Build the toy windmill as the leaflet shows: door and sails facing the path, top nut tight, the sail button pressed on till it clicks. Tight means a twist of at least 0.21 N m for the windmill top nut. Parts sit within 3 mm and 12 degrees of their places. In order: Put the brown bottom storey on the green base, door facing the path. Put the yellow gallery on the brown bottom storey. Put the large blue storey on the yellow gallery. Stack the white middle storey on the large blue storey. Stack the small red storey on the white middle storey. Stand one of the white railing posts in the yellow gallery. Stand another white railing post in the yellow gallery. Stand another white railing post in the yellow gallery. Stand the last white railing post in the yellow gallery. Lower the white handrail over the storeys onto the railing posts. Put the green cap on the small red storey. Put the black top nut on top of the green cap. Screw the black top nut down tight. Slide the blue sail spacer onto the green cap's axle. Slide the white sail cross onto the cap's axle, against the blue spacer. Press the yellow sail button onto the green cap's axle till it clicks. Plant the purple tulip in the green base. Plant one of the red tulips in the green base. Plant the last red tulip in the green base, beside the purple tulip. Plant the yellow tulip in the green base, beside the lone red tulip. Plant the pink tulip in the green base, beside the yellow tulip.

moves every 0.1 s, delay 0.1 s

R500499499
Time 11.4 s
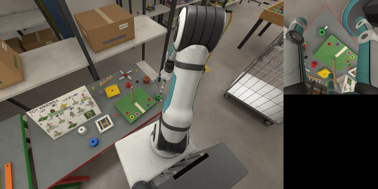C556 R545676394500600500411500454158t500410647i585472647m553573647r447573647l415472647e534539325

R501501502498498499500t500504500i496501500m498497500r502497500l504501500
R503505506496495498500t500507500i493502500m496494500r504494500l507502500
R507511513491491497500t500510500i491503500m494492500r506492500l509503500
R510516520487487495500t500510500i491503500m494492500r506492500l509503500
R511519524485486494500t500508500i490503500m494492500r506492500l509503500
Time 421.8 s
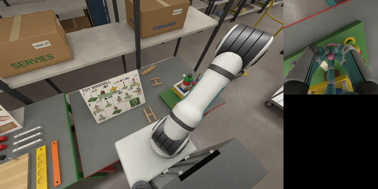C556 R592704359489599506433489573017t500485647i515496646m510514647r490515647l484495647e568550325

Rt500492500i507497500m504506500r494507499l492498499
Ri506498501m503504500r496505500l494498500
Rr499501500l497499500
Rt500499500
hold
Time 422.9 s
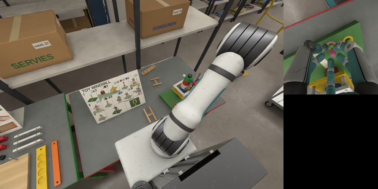C556 R593700358488599507432487573032t500476647i522493647m514519647r486519646l477493647e567548322

R528477466t500490500i510497500m506509500r494509500l490497500
R536486457t500489500i511496500m507509500r493509500l489497500
R535492458500501501500t500489500i511496500m507510500r493509500l489496500
R527496464t500492500i509497500r494507500l491497500
R518497473499501500500l495498500
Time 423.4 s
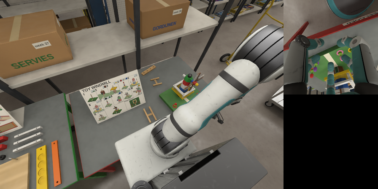C556 R609691339486598511432482572063t500460647i537488647m523532647r477531646l463488647e569543308

R511497483m502502500
R506498492m501501500
hold
R499500500
hold
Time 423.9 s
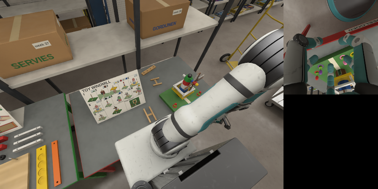C556 R614690333486598510433483572070t500457647i541487647m525535647r475535646l459487647e572543303

hold
hold
R492490504499497498500
R483480509499492497500
R471468515499487496500
R463460518499483496500
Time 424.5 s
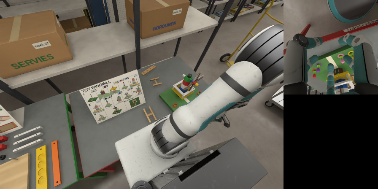C556 R610686335488599508429485568070t500457647i541487647m525535647r474535646l459487647e566540303

R458456520499480495500
R457456521498479495500
R457456522498478495500
R458457523498476495500
R459459525497475495500
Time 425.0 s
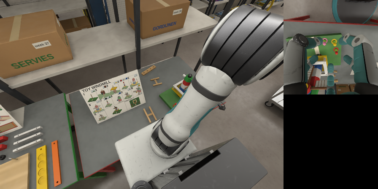C556 R589663346496600502408496538070t500457647i541487647m525535647r474535646l459487647e539529294

R460462529497475495500
R461469537496475495500
R462477544494474495500
R466488553492475496500
R472498558491479497500
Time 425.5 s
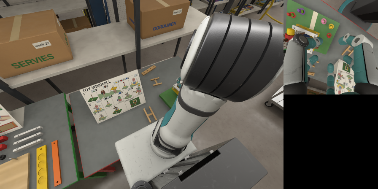C556 R568644363508600495401508491070t500457647i541487647m525535647r474535646l459487647e529528288

R483506559491484497500
R494512558491488497500
R502517555492493497500
R507520550493496497500
R509520542495498497500
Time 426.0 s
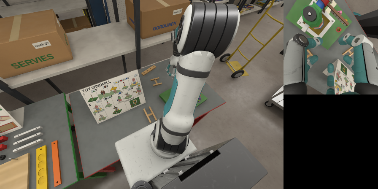C556 R560648394518597481408510462070t500457647i541487647m525535647r474535646l459487647e534536319

R508519534496500497500
R506514523498501498500
R504510514499501499500
R502504506
hold
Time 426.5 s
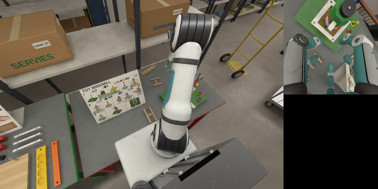C556 R564657410522594473409510461070t500457647i541487647m525535647r474535646l459487647e536549338

hold
hold
hold
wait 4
R505506498
R509514497
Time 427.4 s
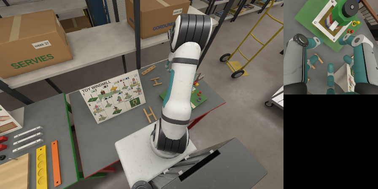C556 R564657411522594474409511461070t500457647i541487647m525535647r474535646l459487647e536549339

R510515497
R508512497
R506509497
R504507498
R502504498
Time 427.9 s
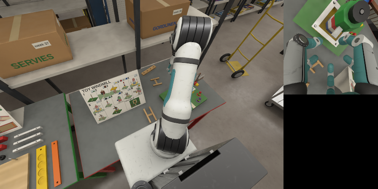C556 R568665410522594474409510461070t500457647i541487647m525535647r474535646l459487647e538551341

hold
hold
hold
R500499499500499500500
hold
R501499500
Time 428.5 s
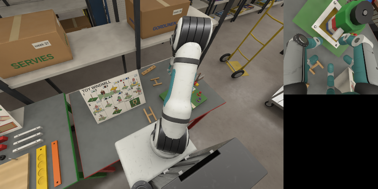C556 R569666410522594474409511460070t500457647i541487647m525535647r474535646l459487647e539552342

hold
hold
R500499500
R501498500
R501498500
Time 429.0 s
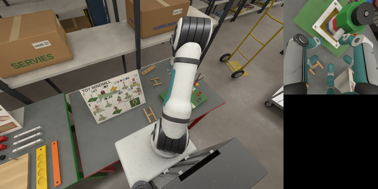C556 R569666410522594474409511460070t500457647i541487647m525535647r474535646l459487647e539552342

R501499500
R501499499
R502499499
R501499499
hold
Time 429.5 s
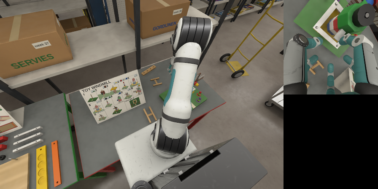C556 R570666410522594474409511460070t500457647i541487647m525535647r474535646l459487647e539552342

hold
Ri500499500
hold
hold
R501499500
Ri500498500
R501499499
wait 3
R501499499
R501499500i499497500
R502499500
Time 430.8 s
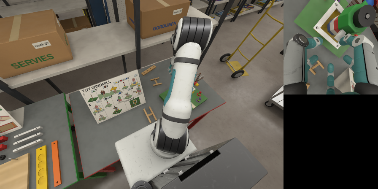C556 R570666411522594474409511460070t500457647i541488646m525535647r474535646l459487647e539552342

R502499500
Ri499496501
R502499500
Ri499495500
R502499501i499494500
hold
Ri499493500
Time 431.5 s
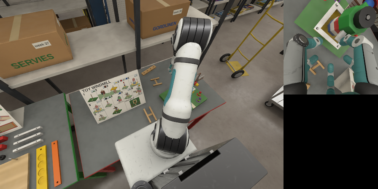C556 R571665411522594474409511461070t500457647i541489647m525535647r474535646l459487647e540553343

Ri499492500
hold
R501499500i499491500
R499499498
R498499497
R496499496
R495499495
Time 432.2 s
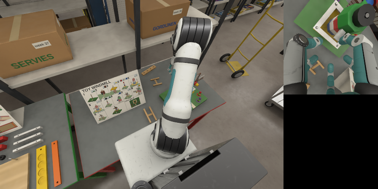C556 R570666410522594474409511461070t500457647i541485647m525535647r474535646l459487647e539552342

hold
Ri500497499
hold
hold
R494493498i499499500
R488486497i499500500
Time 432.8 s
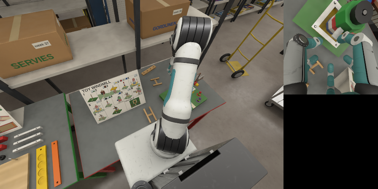C556 R568665409522594474409511460070t500457647i540480646m525535647r474535646l459487647e538551342

R485475500i501505501
R485467503i501506501
R485468502i501505500
R485474499
R488482498
